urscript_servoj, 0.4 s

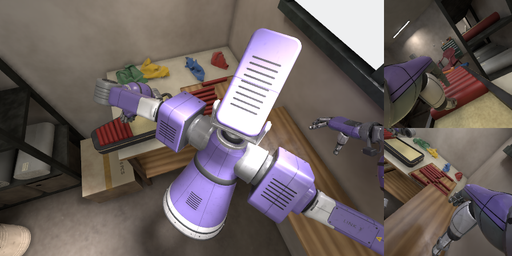R joints 69 93 -16 124 125 -79 -24, 330 -270 372, 0 0 -100, 47 88 0, 96, tips 15 -12 123, 21 106 124, 4 106 125, -13 107 122. L joints 92 111 -117 118 59 -109 170, 16 570 105, -41 20 -89, 80 -39 -46, 18, tips 15 -24 124, 15 -70 125, 6 -43 74, -10 -40 66. Torso joints 454. Base. Camera -229 -63 1006, 41 30 -86, 60 -80 0
servoj([1.2015, 1.6283, -0.2718, 2.1728, 2.1872, -1.3818, -0.4114]) # right
rq_move(0) # right
set_thumb([0.015, -0.012, 0.123]) # right
set_index([0.021, 0.106, 0.124]) # right
set_middle([0.004, 0.106, 0.125]) # right
set_ring([-0.013, 0.107, 0.122]) # right
servoj([1.6126, 1.9307, -2.0423, 2.0543, 1.0319, -1.9042, 2.9661]) # left
rq_move(208) # left
set_thumb([0.015, -0.024, 0.124]) # left
set_index([0.015, -0.070, 0.125]) # left
set_middle([0.006, -0.043, 0.074]) # left
set_ring([-0.010, -0.040, 0.066]) # left
set_torso([0.454])
set_base([0.000, 0.000, 0.0000])

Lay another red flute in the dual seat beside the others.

servoj([1.6032, 1.8505, -1.9074, 2.0981, 0.9575, -1.9502, 2.8477]) # left
rq_move(207) # left
set_thumb([0.016, -0.024, 0.124]) # left
set_index([0.015, -0.069, 0.125]) # left
set_middle([0.006, -0.044, 0.074]) # left
